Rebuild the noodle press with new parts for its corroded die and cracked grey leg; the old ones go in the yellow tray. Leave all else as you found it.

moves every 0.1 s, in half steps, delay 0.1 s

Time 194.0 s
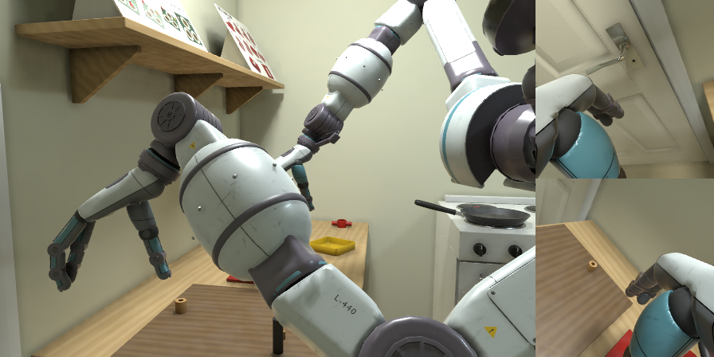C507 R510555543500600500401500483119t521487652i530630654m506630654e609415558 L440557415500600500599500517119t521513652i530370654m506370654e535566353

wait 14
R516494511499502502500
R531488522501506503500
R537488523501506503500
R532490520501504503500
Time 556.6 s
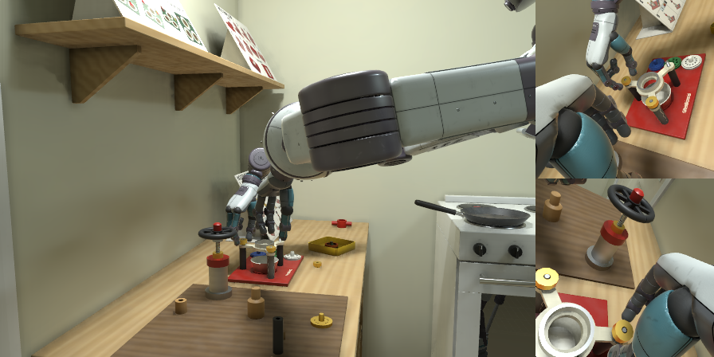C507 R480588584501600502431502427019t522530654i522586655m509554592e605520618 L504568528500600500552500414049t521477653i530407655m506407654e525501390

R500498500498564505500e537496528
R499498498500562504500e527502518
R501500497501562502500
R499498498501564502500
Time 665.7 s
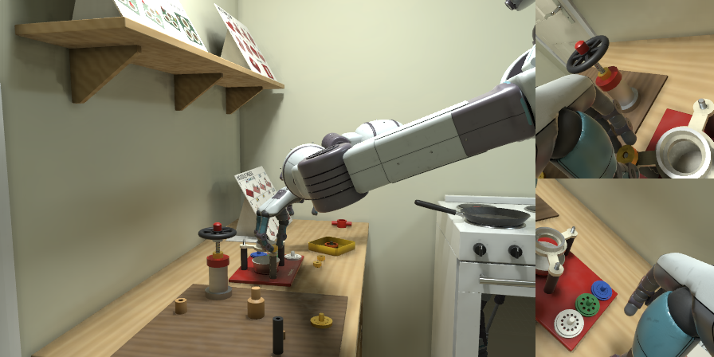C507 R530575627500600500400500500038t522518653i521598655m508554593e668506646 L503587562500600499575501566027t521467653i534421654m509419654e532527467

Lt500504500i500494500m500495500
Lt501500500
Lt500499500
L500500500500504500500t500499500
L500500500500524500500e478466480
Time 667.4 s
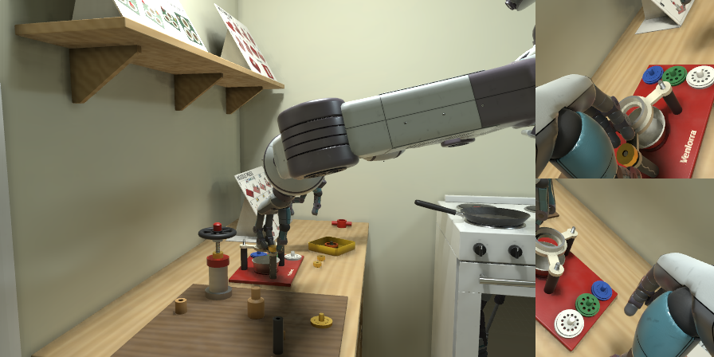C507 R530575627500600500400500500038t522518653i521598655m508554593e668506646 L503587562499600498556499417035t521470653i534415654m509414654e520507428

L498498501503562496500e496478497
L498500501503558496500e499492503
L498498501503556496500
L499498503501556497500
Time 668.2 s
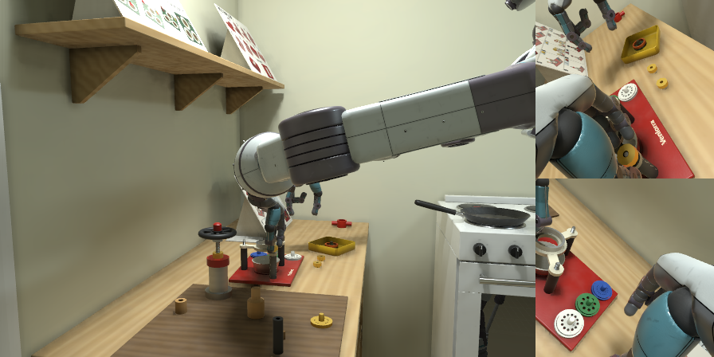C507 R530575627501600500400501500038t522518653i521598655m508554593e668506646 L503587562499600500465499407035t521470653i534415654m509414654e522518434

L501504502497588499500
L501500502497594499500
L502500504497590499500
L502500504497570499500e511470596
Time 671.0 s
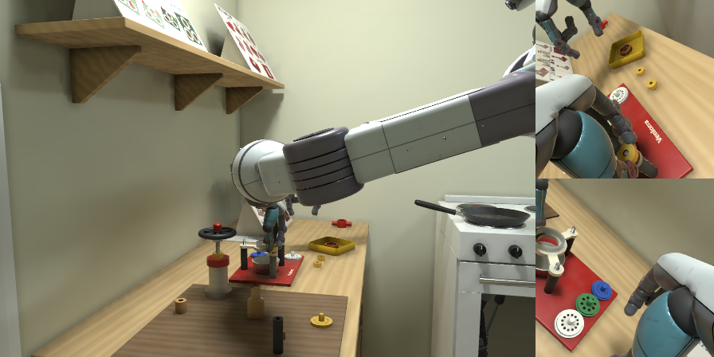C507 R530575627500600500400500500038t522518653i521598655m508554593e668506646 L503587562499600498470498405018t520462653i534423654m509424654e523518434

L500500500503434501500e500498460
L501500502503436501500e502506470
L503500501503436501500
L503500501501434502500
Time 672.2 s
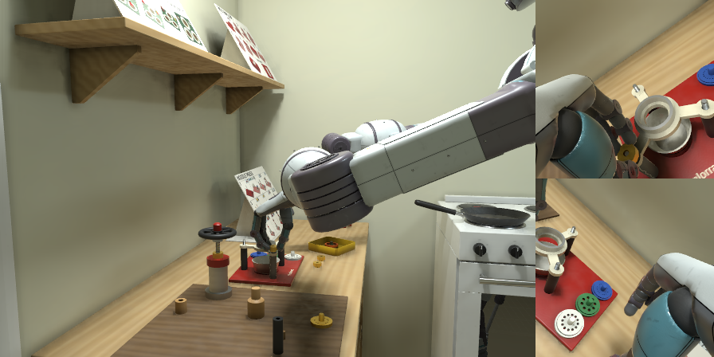C507 R530574627500600500400500500038t522518653i521598655m508554593e668506646 L503587562501600501599500486017t521463653i534424654m508426653e528531441

L499500503496412502500e528528598
L499500503496410502500e527514601
L499500503496414502500e521494595
L499498503496432502500e511478575
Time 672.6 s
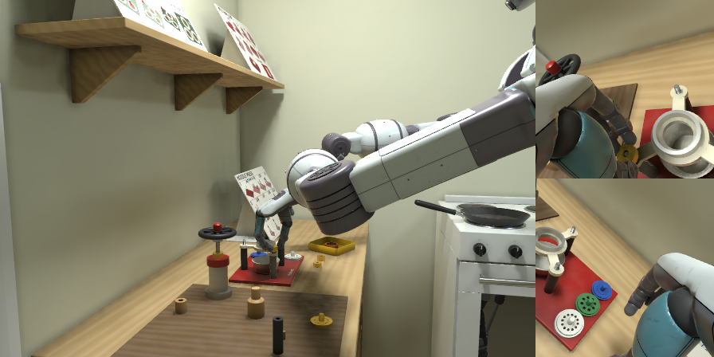C507 R530574627500600500400500500038t522518653i521598655m508554593e668506646 L503587562500600501588499548017t520462652i534424654m508426653e533535460

L499498503496454502500e498460553
L496498502496478500500e492464529
L496498502497492499500e496480513
hold
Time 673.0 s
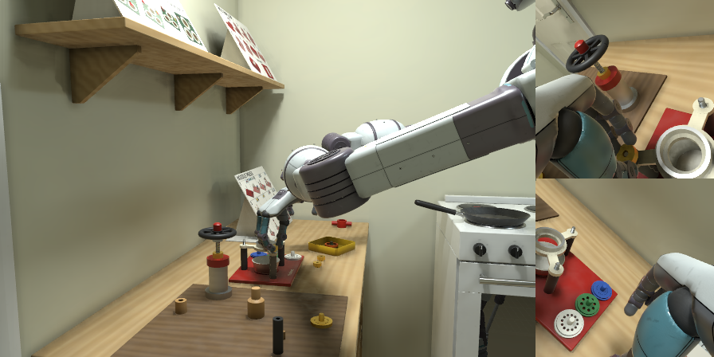C507 R530575627500600500400500500038t522518653i521598655m508554593e668506646 L504587562500600500575500566017t520462652i534424654m508426653e533529466

hold
Le496490502
Lt503491498i499504499m500503500
Lt501497500i500501500m500501500e494486501
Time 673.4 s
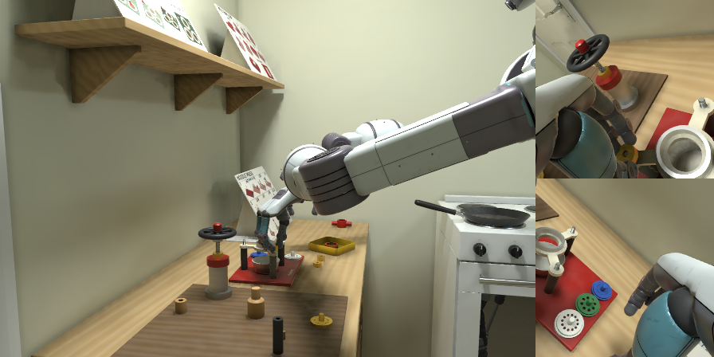C507 R530574627500600500400500500038t522518653i521598655m508554593e668506646 L504587562500600500575500566017t520462652i534424654m508426653e532528467

Lt500501500i500499500m500500499
Lm500499500
Li500499500m500499500
Lt501500500i500499500m500498500
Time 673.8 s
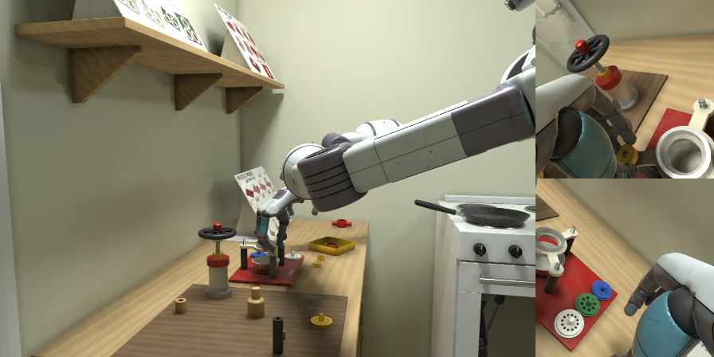C507 R530574627500600500400500500038t522518653i521598655m508554593e668506646 L503587562500600500575500566020t520464653i534423654m508425654e532527467

Lt500502500i500497500m500497500
Lt501506500i500493500m500491500
Lt501507500m501490500
Lt501503501i500495501m501493501
L500500500500504500500m501498501
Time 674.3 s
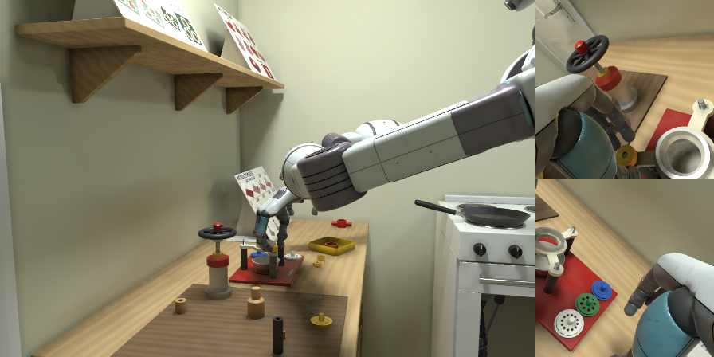C507 R530575627500600500400500500038t522518653i521598655m508554593e668506646 L503587562500600500575500566035t521470653i534416654m509415654e532527467

L500500500500524500500e481466480
L499500498500548500500m500501500e469450457
L501498497500572500500e465454432
L503502496499590498500e467466414
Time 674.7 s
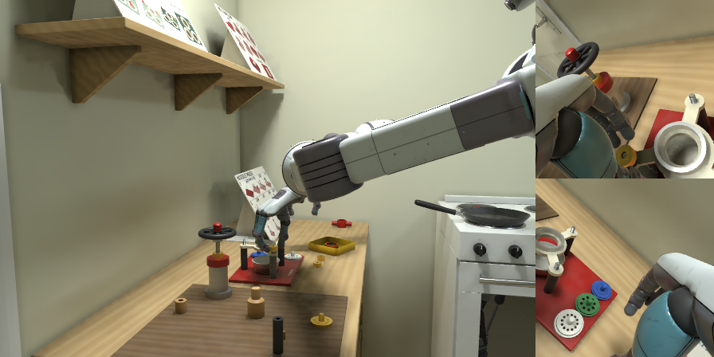C507 R530574627500600500400500500038t522518653i521598655m508554593e668506646 L503587563499600499589501546035t521470654i534415655m509414654e527519459

L501500497501598497500e472480402
L499496498501598497500e478480399
L501500497502598499500e481476402
L499498498504598498500e485470409
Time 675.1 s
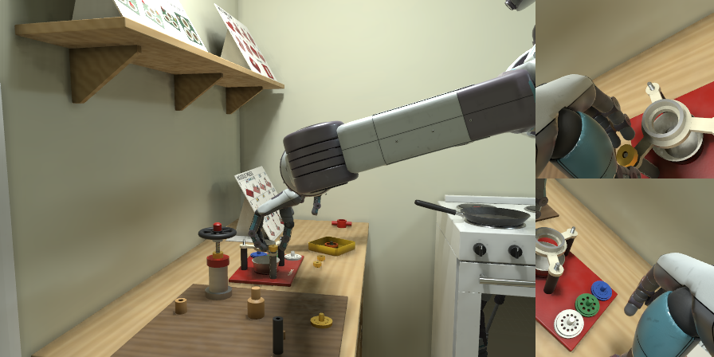C507 R530575627500600500400500500038t522518653i521598655m508554593e668506646 L503587562500600498599500487035t521470654i534415655m509414654e523515445

L499500498503596496500e489468420
L499498498503592496500e491466437
L499500498503582496500e493466456
L497500499503572496500e494468474
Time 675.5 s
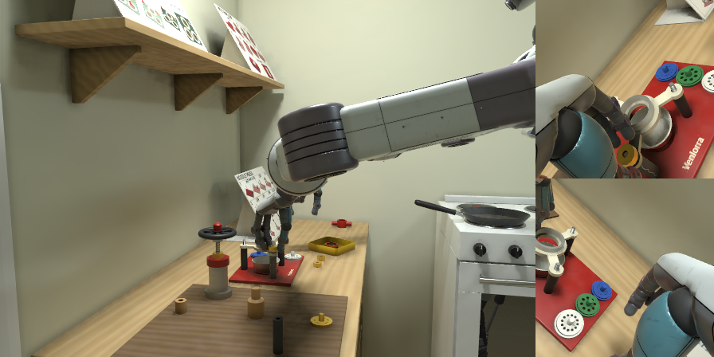C507 R530575627500600500400500500038t522518653i521598655m508554593e668506646 L503587562499600498561499421035t521470654i534415655m509414654e519506428

L498498501503566496500e495470487
L500500500503562496500e496478497
L498496501503558496500
L498498501501556497500
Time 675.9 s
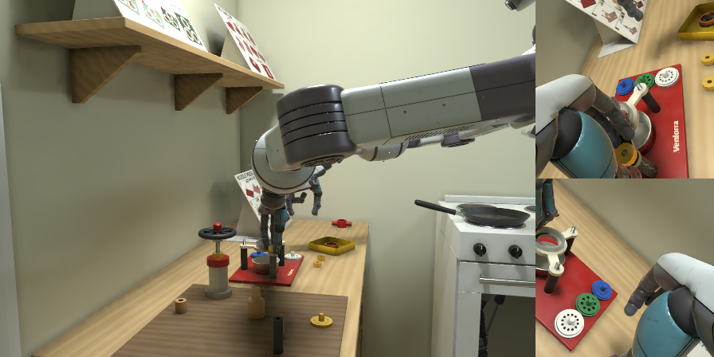C507 R530575627500600500400500500038t522518653i521598655m508554593e668506646 L503587562499600498523499403035t521470654i534415655m509414654e519502427

L500502500501558497500
L501502502501560497500e512562519
L499500503501562497500e521586528
L500502500499568498500e527596544
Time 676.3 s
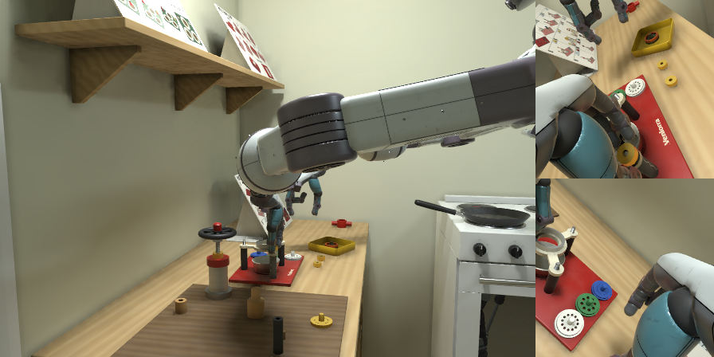C507 R530575627500600500400500500038t522518653i521598655m508554593e668506646 L503587562499600499476499403035t521470654i534415655m509414654e521513432

L500500500499578498500e526572572
L502504499497588499500
L502500504497594499500
L502498504497590499500
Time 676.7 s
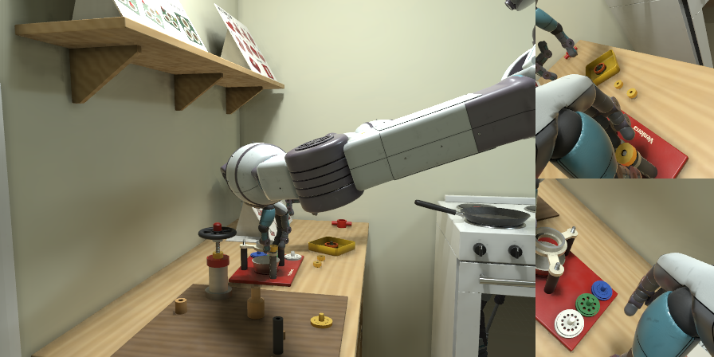C507 R530574627500600500400500500038t522518653i521598655m508554593e668506646 L503587561499600500426499433035t521470654i534415655m509414654e525521449

L502498504497570499500
L501498502497546499500e509478565
L499500498496522500500
hold
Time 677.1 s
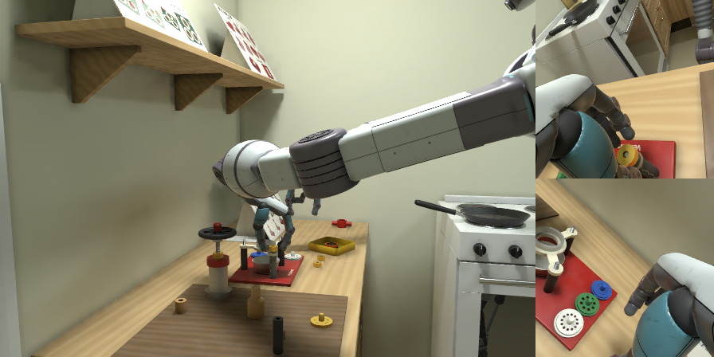C507 R530575627500600500400500500038t522518653i521598655m508554593e668506646 L503587562500600501404500472035t521470654i534415655m509414654e527518463

L502500499
L503500501500500500500
hold
hold
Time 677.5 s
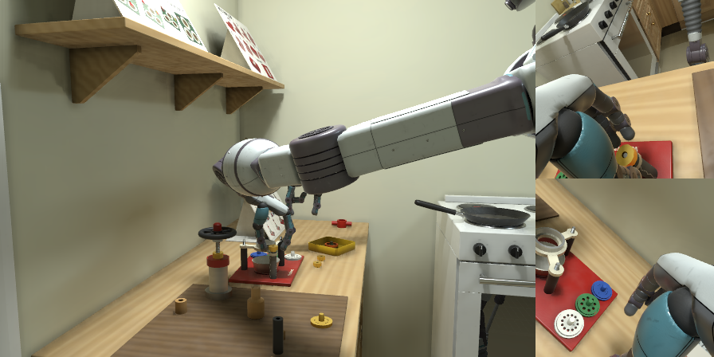C507 R530575627500600500400500500038t522518653i521598655m508554593e668506646 L503587562500600500404500473035t521470654i534415655m509414654e527518463

hold
Lt500496500i500503500m500502500
Lt500494500i500506500m500505500
Lt500494500i500506500m500505500
Lt500494500i500506500m500505500
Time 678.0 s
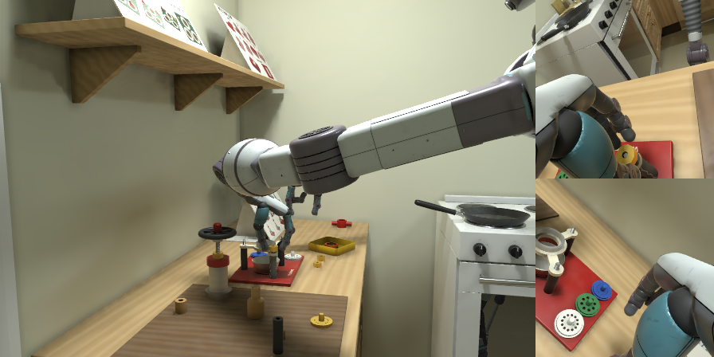C507 R530575627500600500400500500038t522518653i521598655m508554593e668506646 L503587562500600500404500473026t521465654i534420655m509418654e527518463

Lt500499500i500506500m500505500
L500500500t500500499i500506500m500505500
Li499502499m500505500
Lt500497499i499503499m500501500
Lt501490499i499505499m500502499
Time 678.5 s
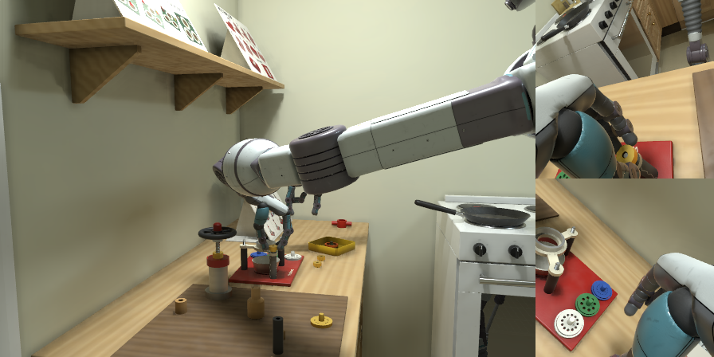C507 R530575627500600500400500500038t522518653i521598655m508554593e668506646 L503587562500600500404500473021t521466653i534424655m509424655e527518463

Lt501486497i499507498m500503498
L500500500500494500500
L500500500500474500500i499508498m499505498
L500500500500452500500i499507498
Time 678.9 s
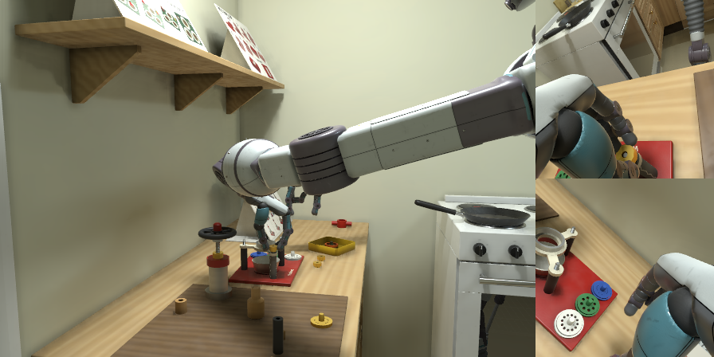C507 R530575627500600500400500500038t522518653i521598655m508554593e668506646 L503587562500600499405500469019t521463653i534425655m509424654e527518462

L500500500501430502500
L497500499501418502500t502487497i498507498m500505498e488514396
L497500499503412501500t502486497i498508498e489506395
L497500499504414500500t502484496i498509497m500506498e493502403
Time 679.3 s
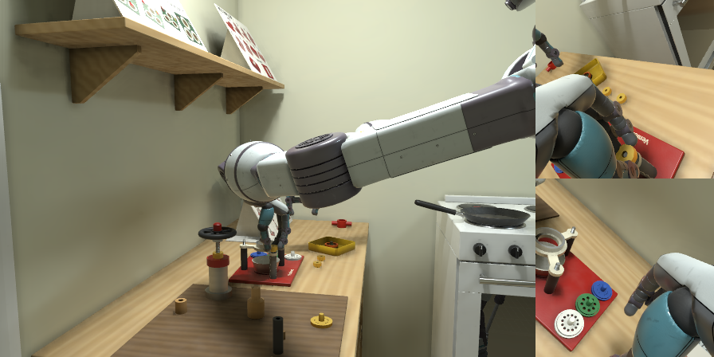C507 R530574627500600500400500500038t522518653i521598655m508554593e668506646 L503587562499600498440498420018t521463653i534425655m509424654e524521442

L497500499504420500500i498510497e494498418
L499502498503426501500e495492433
L499502498503430501500e500500448
L497502499503434501500e504506460
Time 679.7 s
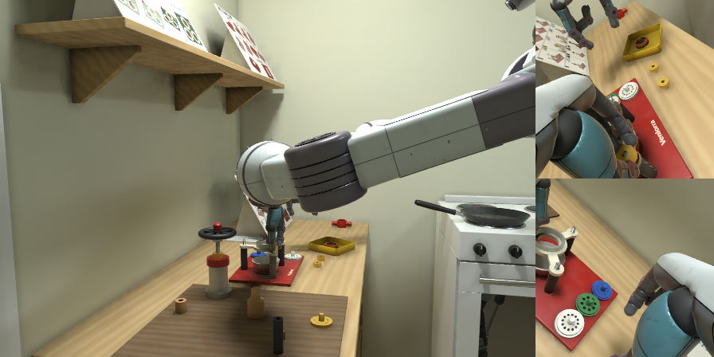C507 R530575627500600500400500500038t522518653i521598655m508554593e668506646 L503587562500600498485498401018t521462653i534425655m509424654e523520430

L497502499501434502500
L497502499501434502500
L499502498501432502500
L499502498501428502500
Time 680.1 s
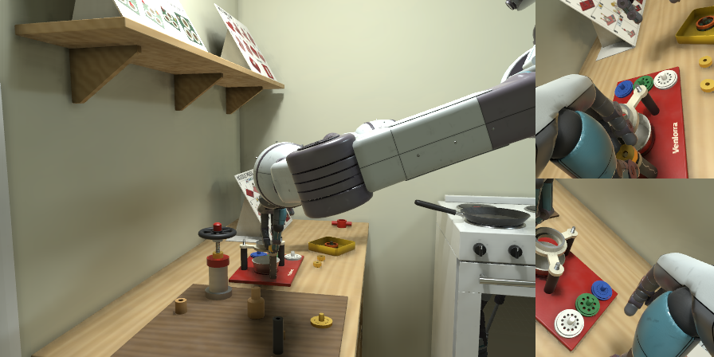C507 R530575627500600500400500500038t522518653i521598655m508554593e668506646 L503587562501600499533499406017t521462653i534425655m509424654e524521424

L497502499499420503500
L498502501499414503500
L498502501499412503500e513534556
L498502501497412504500e513528570
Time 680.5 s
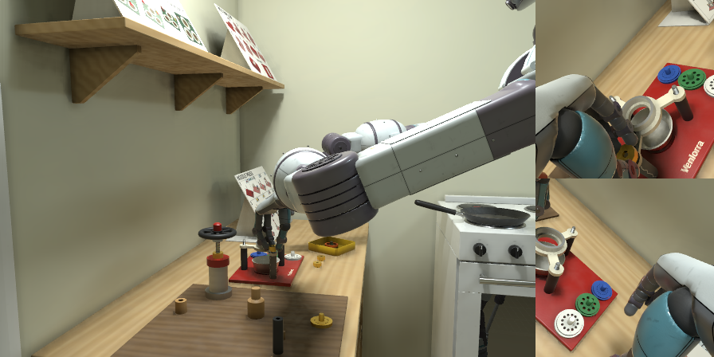C507 R530574627500600500400500500038t522518653i521598655m508554593e668506646 L503587562501600501585500447017t521462653i534425655m509425654e527531431

L498502501496412502500e518528583
L498502501496410502500e522528592
L500502500496410502500e527526596
L500502500496412502500e530524599
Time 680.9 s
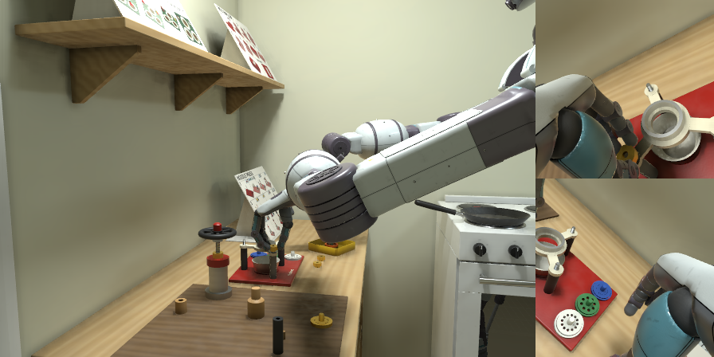C507 R530575627500600500400500500038t522518653i521598655m508554593e668506646 L503586562500600502600500509017t521463653i534425655m509425654e532537448

L500504500496412500500e523500598
L500504500496420500500e506470587
L500502500496442500500e493446564
L500502500496464500500e487446540
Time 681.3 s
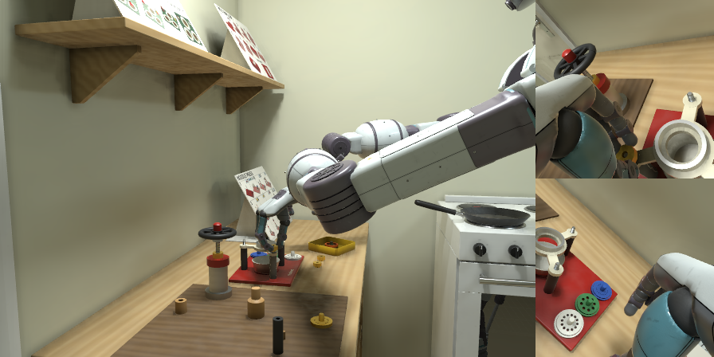C507 R530575627500600500400500500038t522518653i521598655m508554593e668506646 L503587562499600501582500557017t521463653i534425655m509425654e534536461

Le490466521
hold
hold
hold
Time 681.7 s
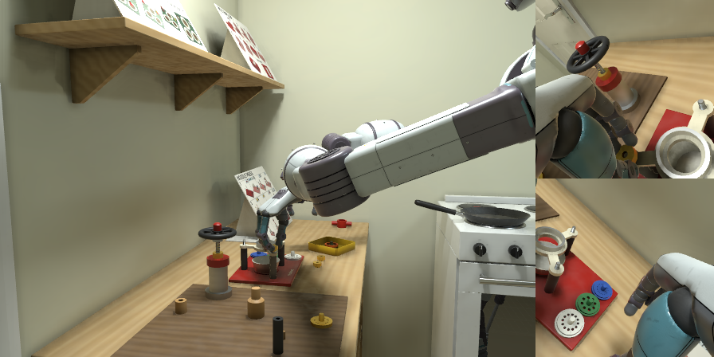C507 R530575627500600500400500500038t522518653i521598655m508554593e668506646 L503587562499600500576501565017t521463653i534425655m509425654e532529466

L499502498499500498500e498490501
Lt501488497i499507498m500504498e494486501
Lt500496499i500502499m500501499
Lt500501500i500499500m500499500
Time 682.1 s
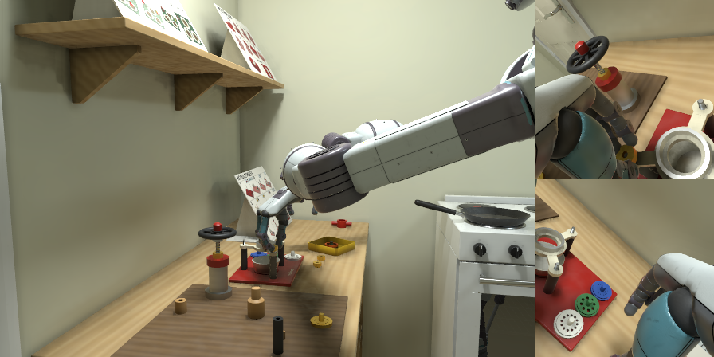C507 R530575627500600500400500500038t522518653i521598655m508554593e668506646 L503587562499600500576501565018t521463653i535425655m509425654e532527466

hold
Li499499500m500499500
Lt500500499i500499500m500499500
Lt500502500i500497500m500497500
Lt501506499i500491499m500493500
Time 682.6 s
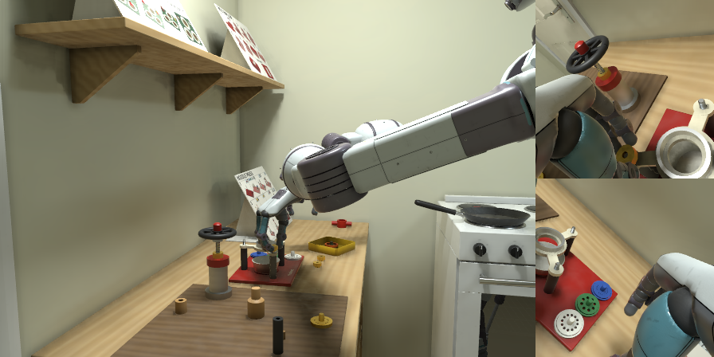C507 R530575627500600500400500500038t522518653i521598655m508554593e668506646 L503587562500600500576500565022t520465653i534424655m509423654e532527466

Lt501508499i499490499m500492500
Lt501504500i499493500
Lt500500501i500498500
hold
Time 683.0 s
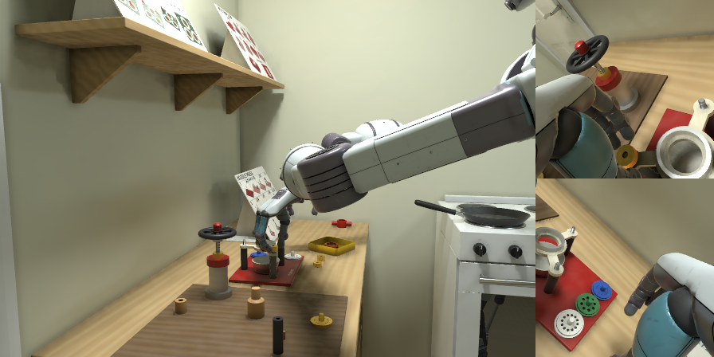C507 R530574627500600500400500500038t522518653i521598655m508554593e668506646 L503587562500600500576500565037t521472653i534414655m509415654e532527466

L501498502500504500500t500498500i500501500
L501498502500524500500e479462481
L500500500500548500500e468448460
L498498496500572500500e466454434
